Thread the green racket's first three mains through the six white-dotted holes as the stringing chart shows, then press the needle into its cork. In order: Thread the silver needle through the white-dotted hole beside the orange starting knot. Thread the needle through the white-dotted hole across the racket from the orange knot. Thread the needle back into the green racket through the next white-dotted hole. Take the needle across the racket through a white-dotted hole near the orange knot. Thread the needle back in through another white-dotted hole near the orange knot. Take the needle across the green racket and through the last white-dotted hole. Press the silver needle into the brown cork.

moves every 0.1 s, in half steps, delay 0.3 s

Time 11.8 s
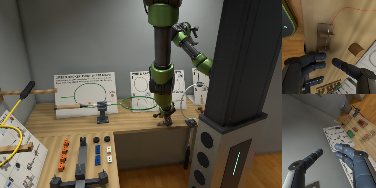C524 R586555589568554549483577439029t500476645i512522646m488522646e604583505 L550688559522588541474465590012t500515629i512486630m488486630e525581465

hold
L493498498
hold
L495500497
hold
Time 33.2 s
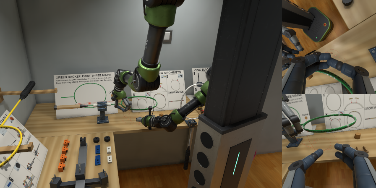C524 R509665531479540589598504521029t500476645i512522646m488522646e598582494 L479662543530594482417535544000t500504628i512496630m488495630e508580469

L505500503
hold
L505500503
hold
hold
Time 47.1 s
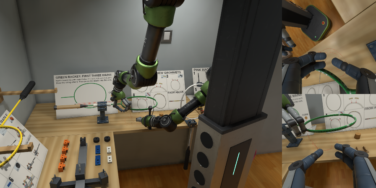C524 R509665531479540589598504521029t500476645i512522646m488522646e598582494 L477665549530594483418534546012t500515630i512486630m488486630e505577476

hold
hold
L499494496m500501501
L498488492
L497478490
L500470494
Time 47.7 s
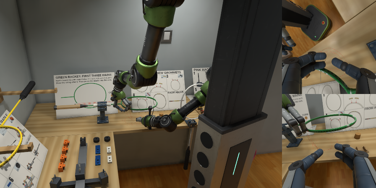C524 R509665531479540589598504521029t500476645i512522646m488522646e598582494 L478665549530594483418534546012t500515630i512486630m488486630e505577476

L509466504m500500499
L517466516499502502500
L526474528500502506500
L530482538498502509500
L532486543498502509500
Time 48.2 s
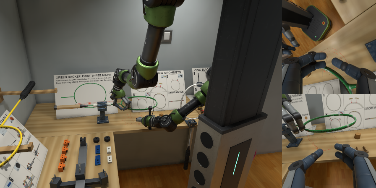C524 R509665531479540589598504521029t500476645i512522646m488522646e598582494 L477662549530594483418534546011t500515630i512486630m488487631e506578474

L532490543498502509500
L533494541498502509500
L532498537498502509500
L527506524
L520514513
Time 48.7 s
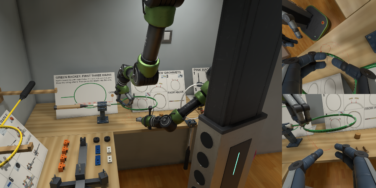C524 R510665531479540589598504521029t500476645i512522646m488522646e598582494 L482658556525595482417531547011t500515630i512486630m488487630e507576479

L513514503
hold
hold
hold
hold
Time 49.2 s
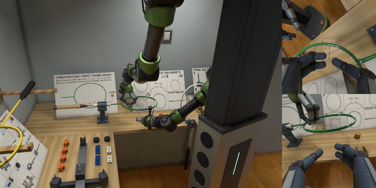C524 R510665531479540589598504521029t500476645i512522646m488522646e598582494 L487659560521596480416528547011t500515630i512486630m488487630e508574484

L501500496501500502500
L497500490502500506500
L496502486503500510500
L496502485503500512500
L498504486504500509500
L499506488502500508500
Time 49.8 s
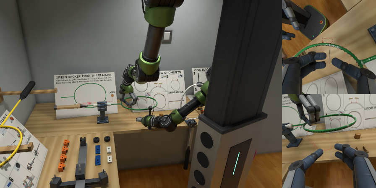C524 R510665531479540589598504521029t500476645i512522646m488522646e598582494 L487660560520596481416527547011t500515630i512486630m488487630e509574484

L499506490
L500508492501500504500
L500508494
hold
hold
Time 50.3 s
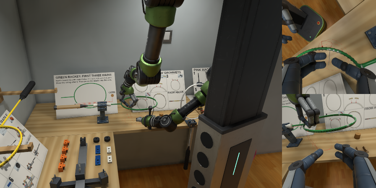C524 R510665531479540589598504521029t500476645i512522646m488522646e598582494 L486661558515597482415521548011t500515630i512486630m488487630e510576480

L503500497
hold
hold
hold
L501500498
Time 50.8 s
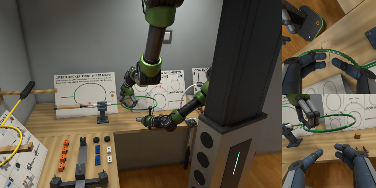C524 R510665531479540589598504521029t500476645i512522646m488522646e598582494 L486663557514598483415520548011t500515630i512486630m488487630e510576479

hold
hold
L501500498i500500501
hold
hold
L501500496
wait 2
Lt500496500i500504500m500504500
Lt500495500i500505500m500505500
Lt500495500
Lt500495500i500505500m500505500
L499500498t500495500i500505500m500505500
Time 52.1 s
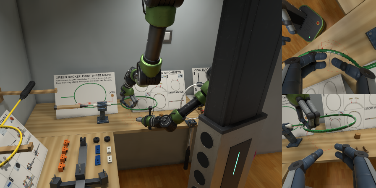C524 R510665531479540589598504521029t500476645i512522646m488522646e598582494 L486663557514598483414520548010t500514630i512487630m488487630e510576479

Li500505500
Lt500498499i500501500m500501500
Lt500497498i500501499m500502499
Lm500502498
Lt500497498i500502499m500503498
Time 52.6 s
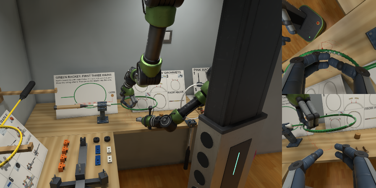C524 R510665531479540589598504521029t500476645i512522646m488522646e598582494 L486663557514598483414520548000t500506630i512494631m488494631e510576479

hold
Lt500498499
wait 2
L501500498502500499500
L500498500503500497500
hold
L500496500503500497500
L502496499504500499500t500499500
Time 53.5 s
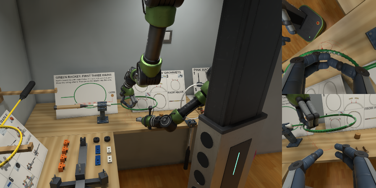C524 R510665531479540589598504521029t500476645i512522646m488522646e598582494 L486663557514598483415520548000t500505628i512494630m488494630e510576479

hold
Lt500498499
Lt500499500i500501500m500501500
L502500499
hold
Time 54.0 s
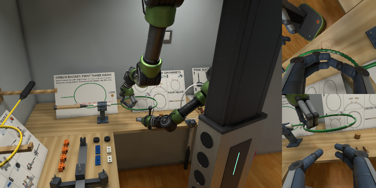C524 R509665531479540589598504521029t500476645i512522646m488522646e598582494 L486663557515598485415521548000t500505629i512495630m488495630e510577478

hold
Lm500502499
Lt500498499i500502499
hold
L504498499
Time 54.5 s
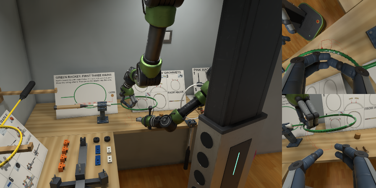C524 R510665531479540589598504521029t500476645i512522646m488522646e598582494 L486663557515598485415520548000t500505629i512495630m488495630e510577478

L504498501
L505498503
L505498505
L506500507
L506498507499500498500
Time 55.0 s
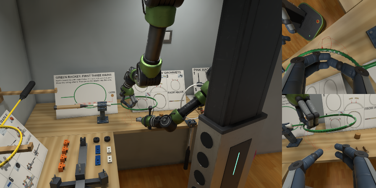C524 R510665531479540589598504521029t500476645i512522646m488522646e598582494 L486663557515598485415520548000t500505629i512495630m488495630e510577478

L506498507501500496500
L508496506502500493500
L507496504502498491500
L509496502503498489500
L508498500503498489500
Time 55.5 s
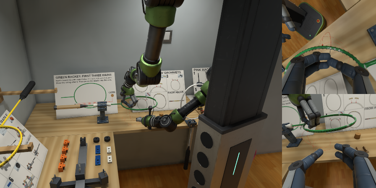C524 R510665531479540589598504521029t500476645i512522646m488522646e598582494 L487663559516598485415521548000t500505629i512495630m488495630e510576479

hold
hold
hold
hold
hold
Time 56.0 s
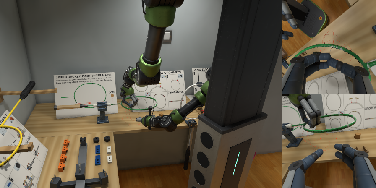C524 R510665531479540589598504521029t500476645i512522646m488522646e598582494 L489662559523597487416526548000t500505629i512495630m488495630e510576479

L501498498500498500500
L501498496
L500496494
hold
L500498494
L498498494
L498498492
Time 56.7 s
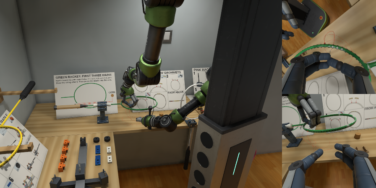C524 R510665531479540589598504521029t500476645i512522646m488522646e598582494 L489662559523596488416526547000t500505629i512495630m488495630e510576479

L498498492
L498498492
L498498494m500502499
L498498494
L498500492
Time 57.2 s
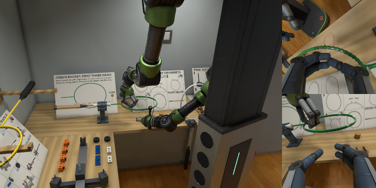C524 R510665531479540589598504521029t500476645i512522646m488522646e598582494 L488662558523596488416526547000t500505629i512495630m488495630e510577478

L496500493
L496500493
hold
L498498492t500498499
hold
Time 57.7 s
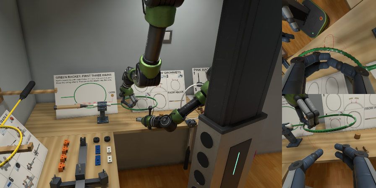C524 R510665531479540589598504521029t500476645i512522646m488522646e598582494 L488662557523596488416526547000t500504629i512495630m488495630e510577477

hold
Lm500503499
hold
hold
L505498503
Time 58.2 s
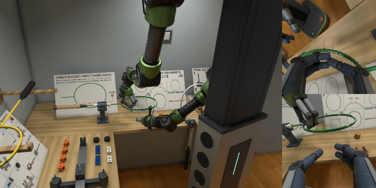C524 R510665531479540589598504521029t500476645i512522646m488522646e598582494 L487662557523596487416526547000t500504629i512495630m488495630e510577476

L508496508
L509490512
L510484516500496500500m500502499
L512474515498482501500
L517466516498466501500
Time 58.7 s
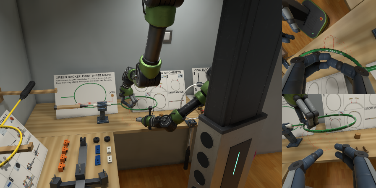C524 R510665531479540589598504521029t500476645i512522646m488522646e598582494 L488662557523596487416526547000t500504629i512495630m488495631e510577477

L519454518499446498500
L523444519499430496500
L523440519499418496500
L525440518499412496500
L527444516499412496500t500497499
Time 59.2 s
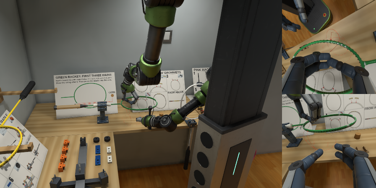C524 R510665531479540589598504521029t500476645i512522646m488522646e598582494 L491656561526596492409527530000t500504629i512495630m488495631e510576479

L529450515501412496500
L529456515501412496500
L529462517501412496500i500503498m500503498
L529466517501412496500
L531470517501412496500t500498499i500503499
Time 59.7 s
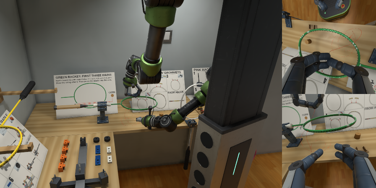C524 R510665531479540589598504521029t500476645i512522646m488522646e598582494 L496645565529595508408530475000t500504629i512494631m488495631e511576481

L533474514505412495500
L533476514508412492500
L532478512514414490500
L534480512518414489500
L534480512517414494500
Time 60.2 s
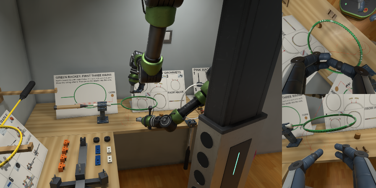C524 R510665531479540589598504521029t500476645i512522646m488522646e598582494 L502639570521594526438533429000t500504629i512495631m488495631e512575483

L535482514515414496500
L533480516510412497500
L533482516506412498500
L535480516502412499500
L535482516499412498500
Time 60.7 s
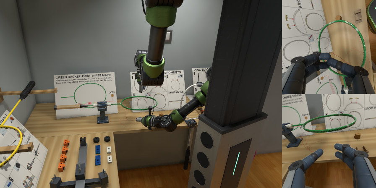C524 R510665531479540589598504521029t500476645i512522646m488522646e598582494 L507636574505590544488544411000t500504629i512495631m488495631e514577479

L533484514493412496500t500497498i500503498
L530488513490412492500
L527494509485414489500
L525498510486414487500
L524506506489414488500
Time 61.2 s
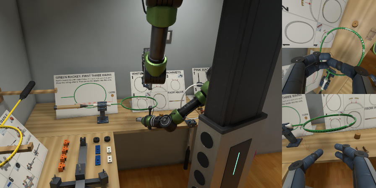C524 R510665531479540589598504521029t500476645i512522646m488522646e598582494 L513632577480590539541544420000t500504629i512495631m488495631e517576482

L521512503494412491500
L518520497497412495500
L513528493499412498500
L505540488500412500500
L500550485500410500500
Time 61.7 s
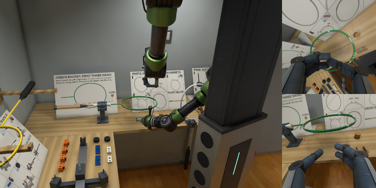C524 R510665531479540589598504521029t500476645i512522646m488522646e598582494 L516633579470594517582535454000t500504629i512495631m488495631e518571490

L497558482502410499500
L497562480502412499500
L499564480502412499500
L499564480502412499500
L498564478500412500500
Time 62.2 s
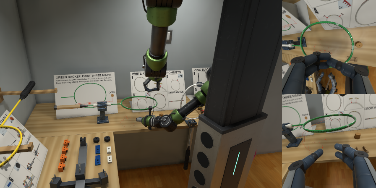C524 R510665531479540589598504521029t500476645i512522646m488522646e598582494 L516641577465594498594535502000t500504629i512495631m488495631e519571491

L498564478500414500500
L501562479502426499500
L506558482502442501500
L508544483502462501500
L509528487
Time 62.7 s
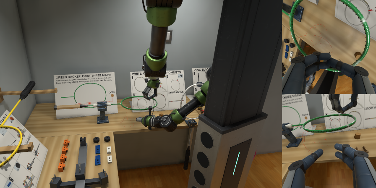C524 R510665531479540589598504521029t500476645i512522646m488522646e598582494 L516655571473594477573535559000t500504629i512495631m488495631e518571491

L508514490t500498499
hold
hold
hold
hold
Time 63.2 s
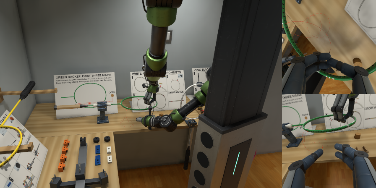C524 R510665531479540589598504521029t500476645i512522646m488522646e598582494 L517662569478594473559535573000t500504629i512495631m488495631e519571491

hold
hold
hold
L500498500
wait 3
L501498498
hold
hold
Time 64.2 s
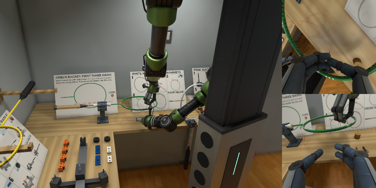C524 R510665531479540589598504521029t500476645i512522646m488522646e598582494 L517663569478594473559535573000t500504629i512495631m488495631e519571491

L501494496500502500500
L502492493
L504490493
L508494492
L509496494
L508498492
hold
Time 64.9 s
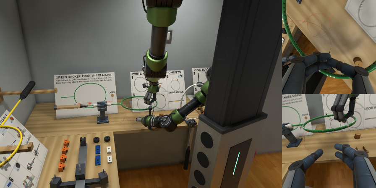C524 R510665531479540589598504521029t500476645i512522646m488522646e598582494 L517662568478594473559535573000t500504629i512495631m488495631e519572490

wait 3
L501498498
L503498497
L505498497
hold
L505498497
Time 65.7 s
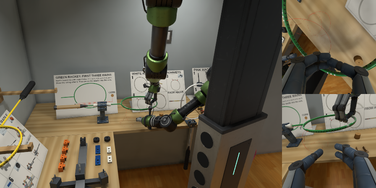C524 R510665531479540589598504521029t500476645i512522646m488522646e598582494 L519661567478594473559535573000t500504629i512495631m488495631e519572488

hold
hold
L501500498
L501500498
hold
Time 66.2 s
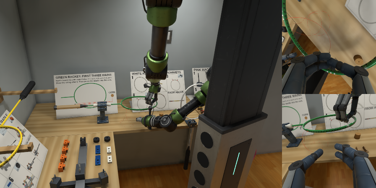C524 R510665531479540589598504521029t500476645i512522646m488522646e598582494 L519661567478594473559535573000t500504629i512495631m488495631e520573488

L501498498
hold
L501498496
hold
L503498495
L501498498
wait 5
L498498501t500497498
L497500503t500498499
L493500504
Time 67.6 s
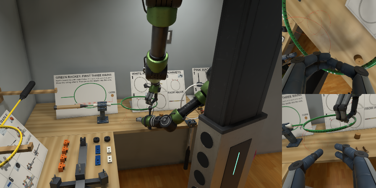C524 R510665531479540589598504521029t500476645i512522646m488522646e598582494 L519661566478594473559535573000t500504629i512495631m488495631e520573488

L493500506
hold
L500500500
L503500495
L505500495
L505500495
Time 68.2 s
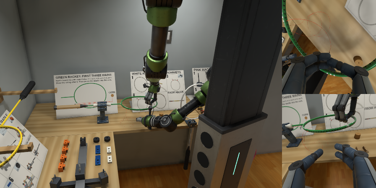C524 R510665531479540589598504521029t500476645i512522646m488522646e598582494 L518661567478594473559535573000t500504629i512495631m488495631e519572489

hold
L503500497
L503498497
hold
L503496497
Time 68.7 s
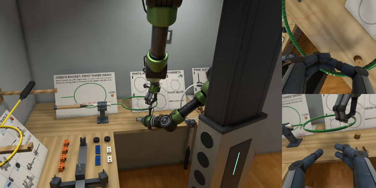C524 R510665531479540589598504521029t500476645i512522646m488522646e598582494 L519662567478594473559535573000t500504629i512495631m488495631e519572489

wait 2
L501498498
hold
L501500498
L501500498
hold
L503500497
hold
L503498497
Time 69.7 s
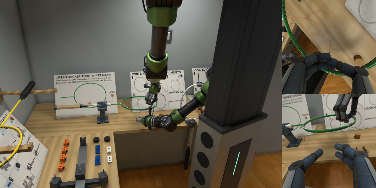C524 R510665531479540589598504521029t500476645i512522646m488522646e598582494 L519662567478594473559535573000t500504629i512495631m488495631e520572488

L503498497
L505498495
L501498498
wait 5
Lt500497498
hold
L499498498t500498499
hold
hold
hold
hold
L499500498
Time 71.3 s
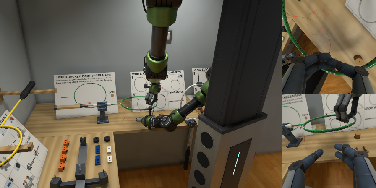C524 R510665531479540589598504521029t500476645i512522646m488522646e598582494 L520662566478594473559535573000t500504629i512495631m488495631e520573488

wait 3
L501498498
L503498497
hold
L505500497
hold
L505500495
hold
L505498495
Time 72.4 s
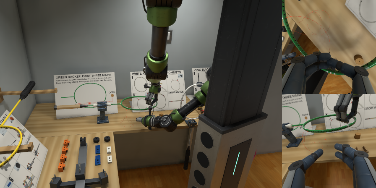C524 R510665531479540589598504521029t500476645i512522646m488522646e598582494 L520662566478594473559535573000t500504629i512495631m488495631e520573488

L505498495
L507498494
L507498494
L506498492
hold
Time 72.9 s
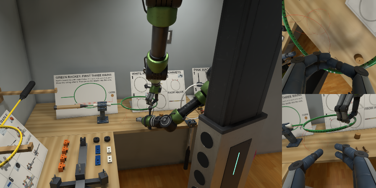C524 R510665531479540589598504521029t500476645i512522646m488522646e598582494 L520662566478594473559535573000t500504629i512495631m488495631e520573487

L505498495
L505498495
L505498495
L505500495
L505500495
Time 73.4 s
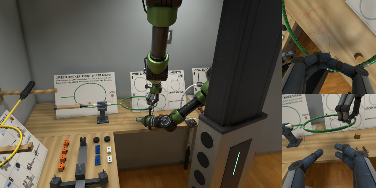C524 R510665531479540589598504521029t500476645i512522646m488522646e598582494 L521662565478594473559535573000t500504629i512495631m488495631e520573486

hold
hold
Li500502499m500502499
Lt500501499i500499499m500499499
Lt500506501i500496500m500496500
Lt500508501i500495500m500494500
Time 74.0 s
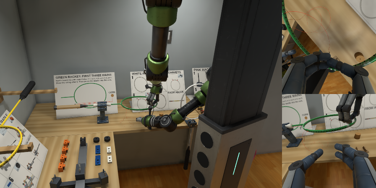C524 R510665531479540589598504521029t500476645i512522646m488522646e598582494 L522662565478594473559535573000t500504629i512495631m488495631e520574485

Lt500506501i500495501
Lm500494501
Lt500502500
Lm500497501
hold
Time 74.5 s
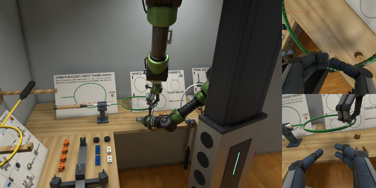C524 R510665531479540589598504521029t500476645i512522646m488522646e598582494 L522662564478594473559535573003t500511629i512490631m488491630e520574485

Lm500498501
L501498498502500499500t500502501
L498492501505500497500m500499501
L494488502508500492500
L489488507512500491500
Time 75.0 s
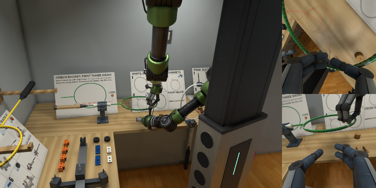C524 R510665531479540589598504521029t500476645i512522646m488522646e598582494 L522662564478594473559534573005t500511629i512489631m488488630e520574485

L484490508513500488500t500499500m500501500
L479492514515500488500
L475494517515500488500m500502500
L475496517517500487500
L475498517517502487500
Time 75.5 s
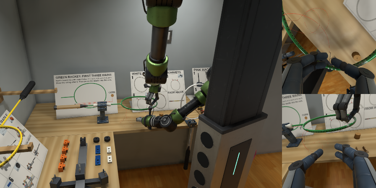C524 R510665531479540589598504521029t500476645i512522646m488522646e598582494 L521660565483596478561528574007t500513630i512489631m488488631e519575482

L478500520517502487500
L481502523515500488500
L487508522512500489500
L495512522510500491500
L501516518509500494500
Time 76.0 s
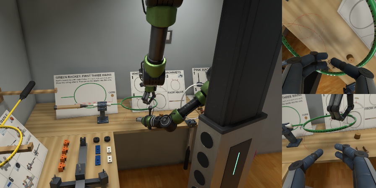C524 R510665531479540589598504521029t500476645i512522646m488522646e598582494 L516660570492599490563513576006t500512630i512489631m488489631e516577479

L504516515507500496500
L504518509
L505516503
hold
hold
